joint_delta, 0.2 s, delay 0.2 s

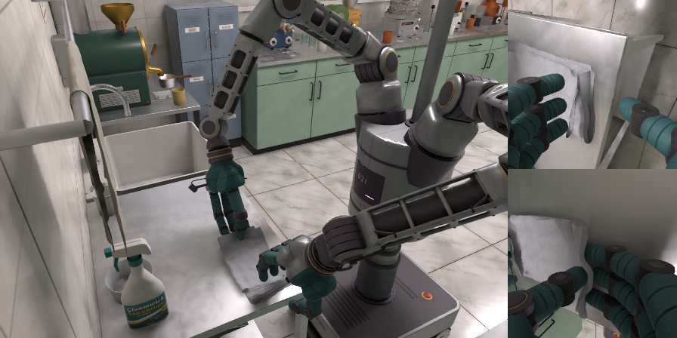R joints -13 56 -20 97 46 38 52, 699 5 903, 0 50 -87, 0 -87 -50, 0, tips 0 -21 231, 37 0 233, 0 7 236, -37 0 233. L joints 59 59 51 100 -47 45 -70, 667 267 897, 8 -49 -87, -14 86 -50, 75, tips 0 53 232, 37 -50 235, 0 -50 235, -37 -50 234. Torso joints 178. Camera 1034 857 1695, -36 -78 -52, -91 42 0

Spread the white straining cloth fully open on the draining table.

R500499500501500500500499t500506498i500500500m500492497r500500500 L500523491491481492500501t500500500i500500500m500500500r500500500 T499
